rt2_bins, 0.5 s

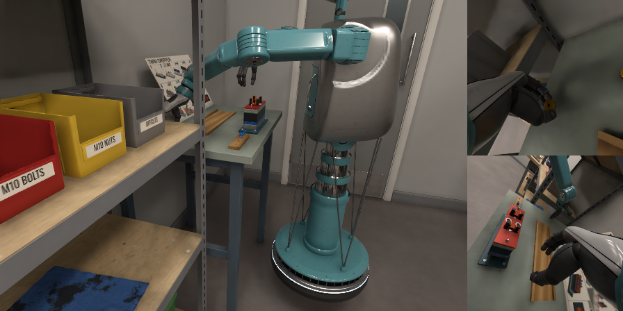R 411 -151 1016, 0 1 -100, 56 83 1, 52, tips 15 13 125, 24 80 125, 7 80 125. L 662 230 883, 0 0 -100, -74 -68 0, 20, tips 15 -28 124, 24 -63 125, 6 -62 125. Base. Camera 297 1230 1210, 11 -92 -37, -99 -13 3

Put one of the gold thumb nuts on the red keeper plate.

0 128 128 128 128 128 128 115 128 128 128 128 128 128 128 128 128 103 107 170 129 129 128 243 128 128 128 128 128 128 128 128 128 128 128 128
